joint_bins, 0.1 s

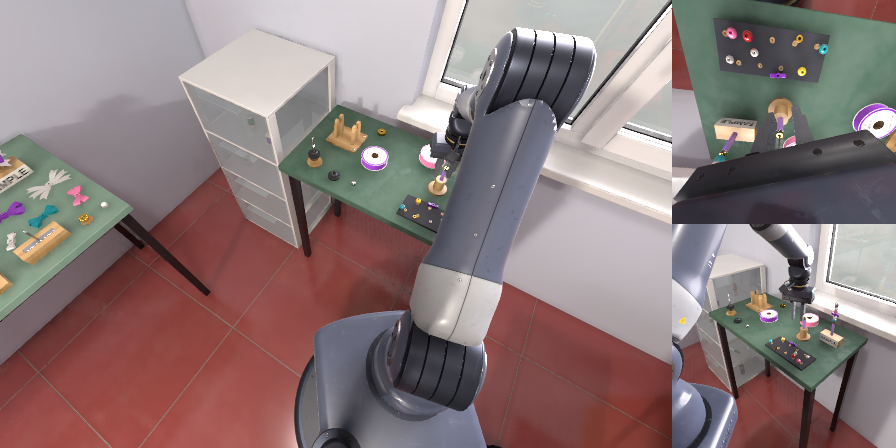R joints 24 51 72 0 56 -10, 543 -218 119, 1 0 -100, 25 97 0, 24. Torso joints 463. Base. Camera 10 145 755, 53 -6 -85, -11 -99 0

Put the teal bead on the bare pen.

124 125 136 128 122 111 56 128 128 128 128
